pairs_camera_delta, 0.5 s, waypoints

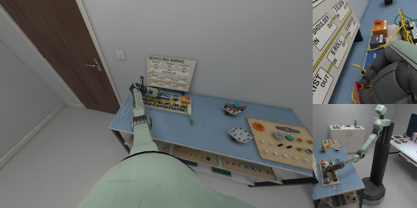R -10 -129 1018, 15 -12 98, 94 33 -10, 0, tips 16 43 149, 22 68 151, 8 54 75, -13 51 67. Base. Head -8 50. Camera 778, 0 -65 -76

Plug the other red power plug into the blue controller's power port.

position x=+0 y=+3 z=+5 thumb thumb_x=+4 thumb_y=+13 thumb_z=-4 index index_x=+1 index_y=-12 index_z=-4 middle middle_x=+0 middle_y=+0 middle_z=+1 ring ring_x=+0 ring_y=+0 ring_z=+0 | head pan=+0.1 tilt=+0.0
